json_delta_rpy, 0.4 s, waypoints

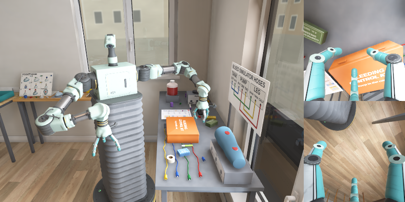R 343 -188 159, 0 0 -100, 99 -16 0, 142, tips 0 -82 147, 71 41 146, -71 41 147. L 288 586 129, 0 -1 -100, 92 -39 0, 70, tips 0 43 147, 37 -22 147, -37 -21 147. Base. Camera 1378 -407 828, -83 43 -35, 47 88 -3

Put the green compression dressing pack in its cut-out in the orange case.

{"right": {"position": {"x": 0.2, "y": 0.0, "z": -0.1}, "thumb": {"thumb_x": 0.0, "thumb_y": 0.1, "thumb_z": 0.0}, "index": {"index_x": -0.1, "index_y": -0.5, "index_z": 0.5}, "middle": {"middle_x": -0.5, "middle_y": -0.4, "middle_z": 0.4}}, "left": {"position": {"x": -72.1, "y": 165.8, "z": -21.1}, "rotation": {"roll": 0.2, "pitch": 0.2, "yaw": 31.6}, "thumb": {"thumb_x": 0.0, "thumb_y": 0.2, "thumb_z": 0.0}, "index": {"index_x": 0.5, "index_y": 0.4, "index_z": 0.0}, "middle": {"middle_x": -0.1, "middle_y": 0.5, "middle_z": 0.0}}, "base": {"forward": -0.1, "left": 0.0, "turn_left": 0.0}}
